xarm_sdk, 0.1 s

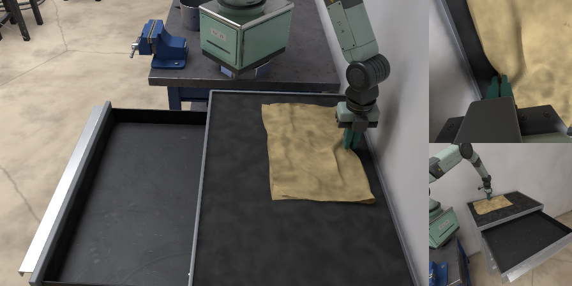R 555 -156 131, 4 4 -100, -70 -71 -5, 7. Camera 885 -938 850, -55 48 -68, 67 75 0
arm.set_servo_cartesian([554.8, -156.5, 130.6, -177.1, 0.0, -44.6])
arm.set_gripper_position(65)

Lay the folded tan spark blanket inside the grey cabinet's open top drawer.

arm.set_servo_cartesian([551.8, -159.8, 150.6, -179.6, -0.1, -44.6])
arm.set_gripper_position(0)
